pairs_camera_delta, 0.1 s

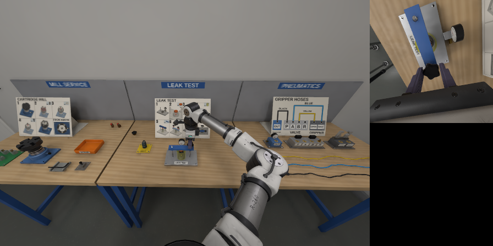R 31 122 719, -1 83 56, 9 -56 82, 38. Base. Head 0 34. Camera 627, 0 -82 -57

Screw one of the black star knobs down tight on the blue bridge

position x=+2 y=-1 z=+1 rotation rx=+0.5 ry=+12.9 rz=+8.9 grip=+15 | base forward=+0 left=+0 turn_left=+0.0
